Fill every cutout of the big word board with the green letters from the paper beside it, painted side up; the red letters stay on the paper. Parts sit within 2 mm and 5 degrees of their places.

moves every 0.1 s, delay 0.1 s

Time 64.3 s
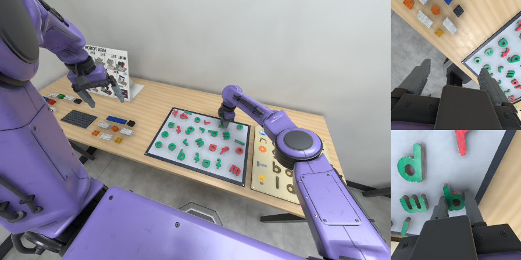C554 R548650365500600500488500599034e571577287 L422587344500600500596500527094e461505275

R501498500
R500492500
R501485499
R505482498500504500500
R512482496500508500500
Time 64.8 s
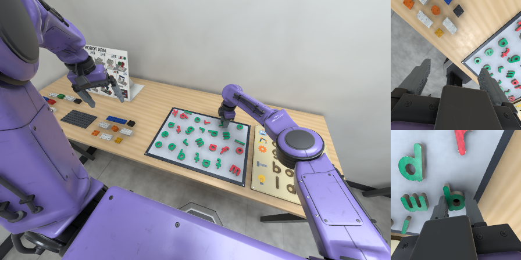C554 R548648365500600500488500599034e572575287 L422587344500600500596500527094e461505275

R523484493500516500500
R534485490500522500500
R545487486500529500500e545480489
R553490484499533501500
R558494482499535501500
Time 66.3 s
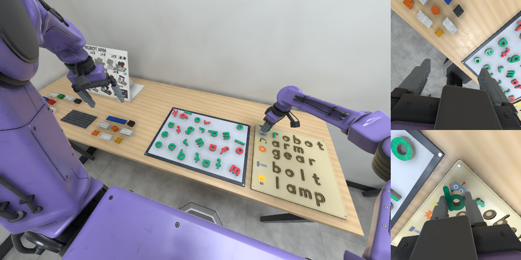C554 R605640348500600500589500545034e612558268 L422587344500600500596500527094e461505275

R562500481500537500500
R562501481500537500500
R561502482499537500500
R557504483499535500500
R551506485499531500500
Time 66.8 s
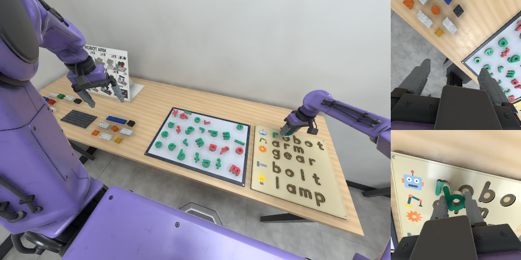C554 R628641341500600500600500498034e618559262 L422587344500600500596500527094e461505275

R542507488500525499500
R531508491500519499500
R519511494500512499500
R510514496
R504513498
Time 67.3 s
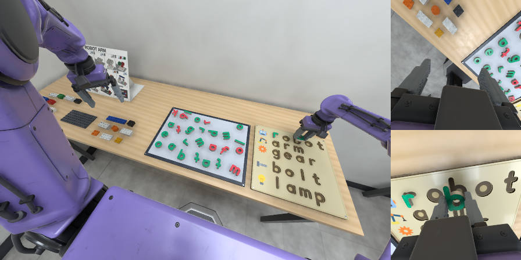C554 R642644336500600500595500469034e619561261 L422587344500600500596500527094e461505275

R501508500e502508499
R500503501501500500500e503505498
Re502502499
hold
hold
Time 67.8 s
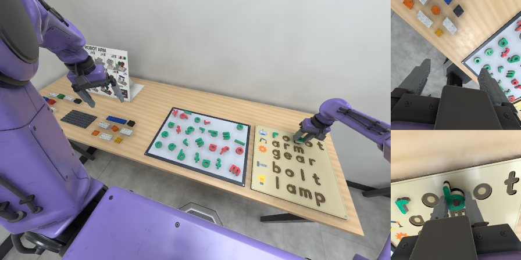C554 R642647336500600500595500468034e620563260 L422587344500600500596500527094e461505275

hold
R499503500500500500492
R499506500
R499509499
R500510500
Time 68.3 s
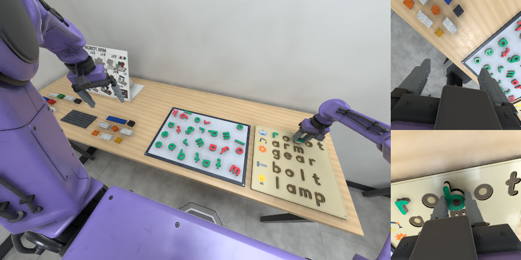C554 R642648336500600500595500468034e620564261 L422587344500600500596500527094e461505275

R500508500500500500504
hold
hold
hold
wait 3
R500500500500500500514
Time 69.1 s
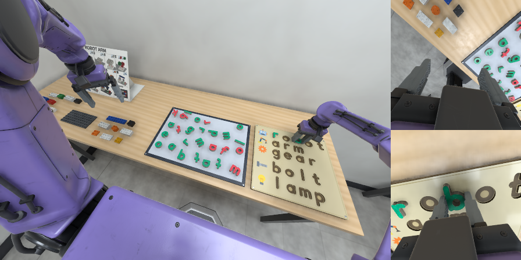C554 R642650336500600500595500468034e619565261 L422587344500600500596500527094e461505275

R500500500500500500506
hold
hold
R500495499
R500487499
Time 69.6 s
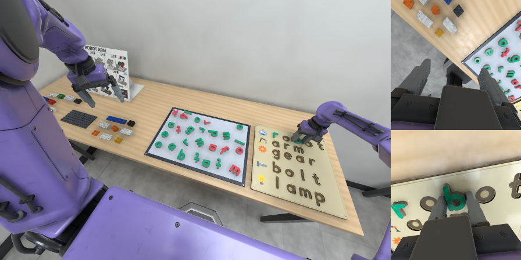C554 R642650336500600500595500468040e619565261 L422587344500600500596500527094e461505275

R496480500500501500500
R488479502500502500500
R473481504500505500500
R456483506500508500500e495481501
R439486509500511500500e490479505
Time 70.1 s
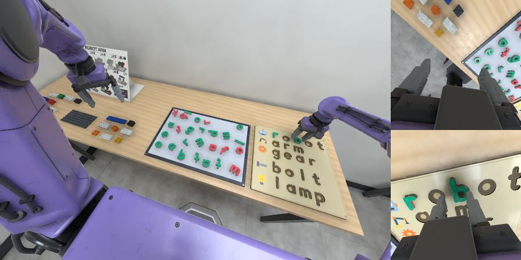C554 R636643337500600501593500464040e619559260 L422587344500600500596500527094e461505275

R425490510500513501500e485479510
R416494512500515501509e477479516
R411497512499516501500e470480521
R409499512499516500500e465483524
R408500512499516500500e461486525
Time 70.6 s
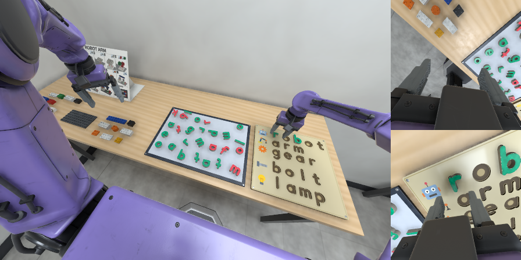C554 R605640342500600500585500447049e611551266 L422587344499600500596500527094e461505275

R408500512500516500500
R408500512500516501500
R408500512500516501500
R408500512500515501500e448499524
R408500513500515500500e444504523
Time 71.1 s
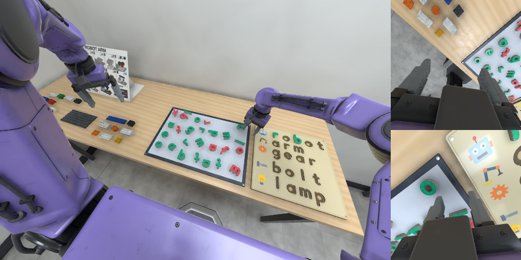C554 R571640348500600500572500430049e592547276 L422587344499600500596500527094e461505275

R409500513500516500500e443508520
R409501513501516500500e439512518
R408501512501516501500
R411504511501515501500
R417507511501514501500e442532510
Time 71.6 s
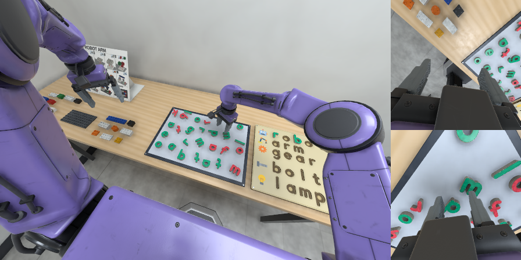C554 R536641353500600500555500417049e569552284 L422587344499600500596500527094e461505275

R430510509501512500500e452537507
R446513507500509500500e463540504
R465512505500507500500e476533502
Re486521501
R493504502
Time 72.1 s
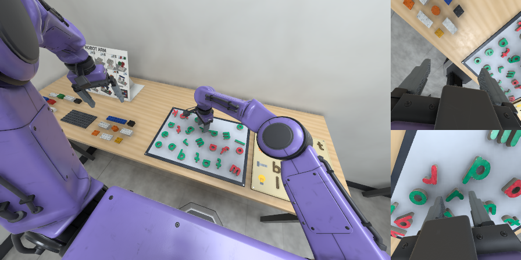C554 R516645356500600499545499410049e555566286 L422587344500600500596500527094e461505275

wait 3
R500500500
hold
R500504500
R501511500500498500500e504509500
R501515499e504512502 Le500500501
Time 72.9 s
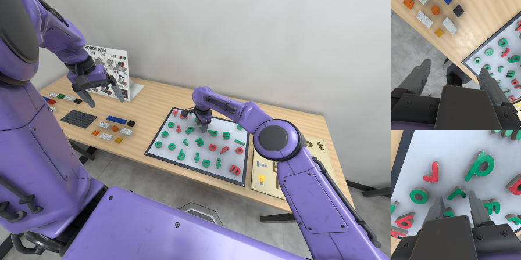C554 R515646356500600500544500410049e554567286 L422587344500600500596500527094e461505275

R501513500
R501509500
hold
R500501499501500500487
hold
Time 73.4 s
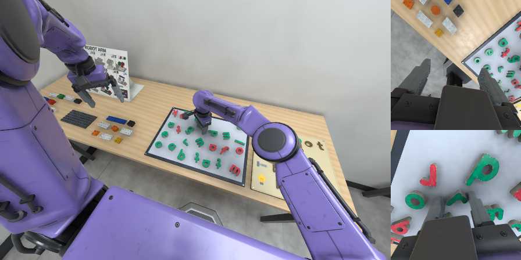C554 R515650356500600500546500411049e555570286 L422587344500600500596500527094e461505275

R500500500
hold
R500496500
R500489500
R504482499500498500500
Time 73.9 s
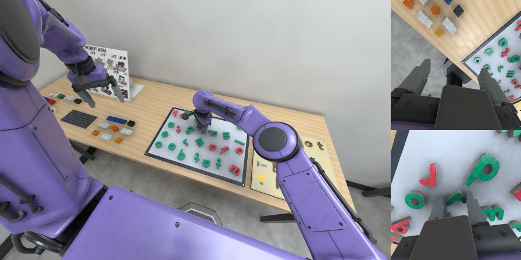C554 R515649356500600501545500411039e555569286 L422587344500600500596500527094e461505275

R510480497499494500500
R522481494499489500500
R537483491499482500500
R552486487500476500500e555471495
R564489484500471501500e566474491
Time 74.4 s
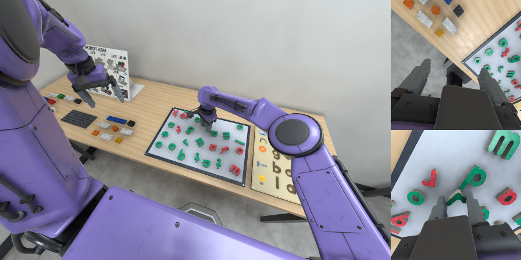C554 R524642354500600500559500419039e565560286 L422587344500600500596500527094e461505275

R573493482499468500500e570482487
R577496481499466500500
R578498480499465500500
R579499480499465500500e565496475
R579500480499464500500e562501472
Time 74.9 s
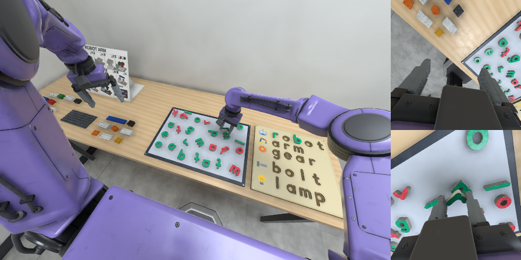C554 R552640347500600501588501452039e591554279 L422587344500600500596500527094e461505275

R580500480500464499500e559504469
R580501480500464499500e555506466
R580501481500465499500e551508464
R580500481500465499500e547512464
R579501480499465499500e543515463
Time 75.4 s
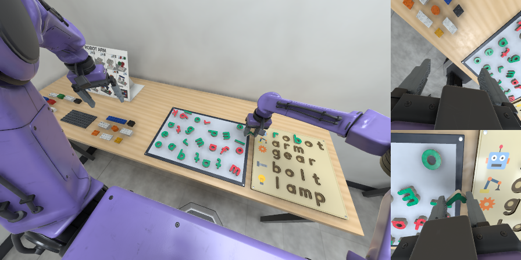C554 R582640339500600501600500497039e613556266 L422587344500600500596500527094e461505275

R579501480499465500500
R579502480499465500500
R577503481500466500500
R571505483500469499500
R561507485500473499500e518515475
